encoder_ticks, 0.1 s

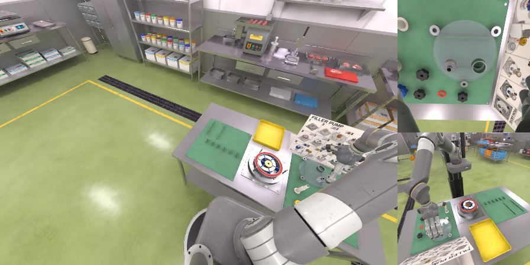R joints 39 57 8 67 -27 67 -40, 632 -390 150, -1 0 -100, 99 -13 -1, 152, tips 0 -115 160, 30 113 163, 0 113 163, -30 112 163. Torso joints 906. Base. Camera 7 188 911, 55 25 -80, 41 -91 0
2491,2700,2143,2808,1744,2808,1589,152,0,-115,160,30,113,163,0,113,163,-30,112,163,906,0,0,2048

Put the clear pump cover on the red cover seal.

2488,2731,2135,2791,1753,2782,1619,152,0,-114,160,30,113,163,0,112,163,-30,113,163,906,0,0,2048
